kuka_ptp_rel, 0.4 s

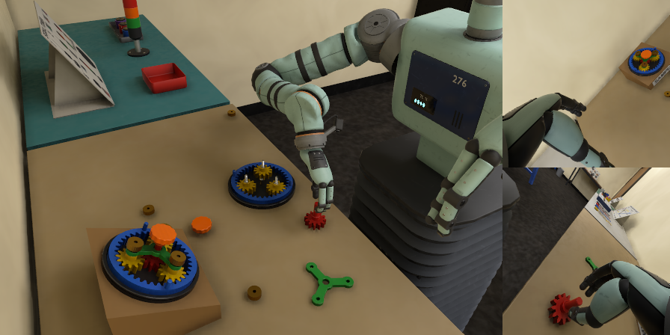R joints 55 43 -53 126 86 -81 33, 361 -14 65, 0 0 -100, 26 96 0, 29, tips 13 19 104, 18 60 105, 3 60 106. L joints 86 94 -41 109 127 -108 75, 452 333 373, 0 0 -100, -100 0 0, 81, tips 13 10 103, 18 -89 104, 3 -90 105. Torso joints 266. Base. Camera 765 489 620, -35 -72 -60, -90 44 0

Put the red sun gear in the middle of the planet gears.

R: PTP_REL {A1 -2.52, A2 -0.76, A3 0.02, A4 -0.88, A5 -1.98, A6 0.48, A7 -1.96}
R: GRIP(17.7)
R: SET_thumb({thumb_x -1.2, thumb_y 4.9, thumb_z 0.0})
R: SET_index({index_x -0.6, index_y -4.2, index_z 0.0})
R: SET_middle({middle_x 0.0, middle_y -6.7, middle_z 0.1})
L: PTP_REL {A1 -0.06, A2 0.00, A3 0.00, A4 0.00, A5 -0.05, A6 0.07, A7 -0.04}
